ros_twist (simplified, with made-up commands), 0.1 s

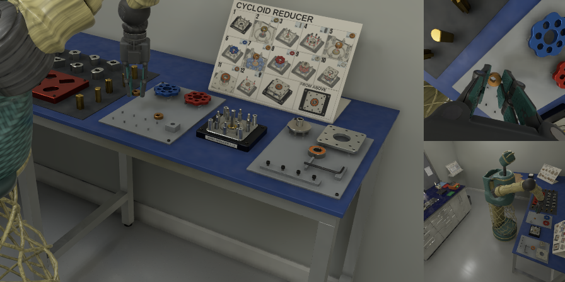R 579 62 66, 0 0 -100, 72 -70 0, 25. Base. Camera -329 -1062 722, 64 58 -50, 69 -72 5

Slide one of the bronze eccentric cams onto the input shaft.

twist: {linear: {x: 0.050, y: -0.144, z: 0.019}, angular: {x: -0.01, y: 0.00, z: -0.08}}
gripper: {position: 0.000}
cmd_vel: {linear: {x: 0.000, y: 0.000}, angular: {z: 0.00}}
